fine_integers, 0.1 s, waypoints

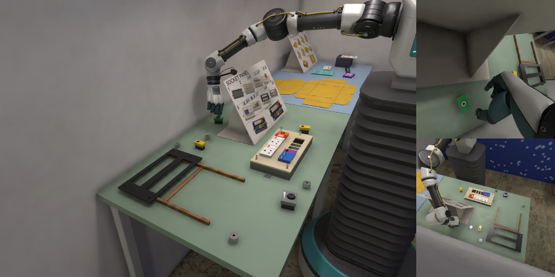R 177 -736 77, -11 -30 -95, 62 73 -30, 31, tips 15 15 124, 15 78 125, 6 44 74, -10 40 66, -22 39 60. Base. Camera 1164 -61 599, -70 -52 -48, -57 82 -4
17701,-73572,7712,-10467,-29140,5023,3095,1513,1507,12397,1508,7828,12511,627,4376,7436,-1019,4021,6610,-2155,3877,6003,0,0,0

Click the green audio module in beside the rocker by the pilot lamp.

15493,-73674,6447,-13570,-27796,3870,3070,1527,1495,12397,1509,7844,12513,648,4381,7400,-1022,4026,6640,-2128,3876,5962,-25,-15,1
